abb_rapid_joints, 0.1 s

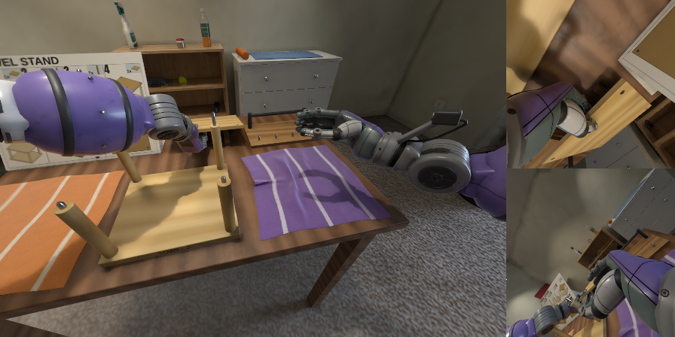R joints 120 88 -93 125 -98 -10 -89, 539 -190 178, 26 97 0, 97 -26 0, 47, tips 15 16 124, 21 77 126, 4 78 126, -13 78 122. L joints 144 21 -121 80 62 -37 -112, 775 52 74, 96 -26 -8, 8 -2 100, 4, tips 16 -42 123, 20 -62 124, 4 -61 124, -12 -61 120. Torso joints 209. Base. Head -12 40. Camera 227 -17 348, 75 -16 -64, -21 -98 0
T_ROB_R: MoveAbsJ [120.2,87.9,-93.4,125.3,-98.2,-9.8,-89.4], vmax, fine, tool0;
T_ROB_R: g_MoveTo 46.8;
T_ROB_R: Set_thumb [15.0,16.0,124.1];
T_ROB_R: Set_index [21.3,77.5,125.8];
T_ROB_R: Set_middle [3.6,78.2,125.7];
T_ROB_R: Set_ring [-12.6,78.0,121.6];
T_ROB_L: MoveAbsJ [144.3,21.1,-120.5,80.1,61.7,-36.8,-112.4], vmax, fine, tool0;
T_ROB_L: g_MoveTo 4.2;
T_ROB_L: Set_thumb [15.9,-42.0,123.3];
T_ROB_L: Set_index [20.2,-61.6,123.7];
T_ROB_L: Set_middle [4.1,-61.0,124.0];
T_ROB_L: Set_ring [-11.9,-61.3,120.1];
Set_torso [209.0];
Set_base [0.0,0.0,0.0];
Set_head [-11.9,40.0];

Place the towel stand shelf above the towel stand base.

T_ROB_R: MoveAbsJ [120.0,87.8,-93.6,125.1,-98.2,-10.2,-89.6], vmax, fine, tool0;
T_ROB_R: g_MoveTo 47.0;
T_ROB_R: Set_thumb [15.0,15.8,124.1];
T_ROB_R: Set_ring [-12.5,77.8,121.6];
T_ROB_L: MoveAbsJ [143.5,21.9,-119.5,81.5,55.0,-36.8,-107.5], vmax, fine, tool0;
T_ROB_L: g_MoveTo 0.0;
T_ROB_L: Set_thumb [19.3,-71.7,107.6];
T_ROB_L: Set_index [20.0,-46.6,118.2];
T_ROB_L: Set_middle [4.0,-51.8,120.7];
T_ROB_L: Set_ring [-11.7,-61.7,120.7];
Set_torso [211.3];
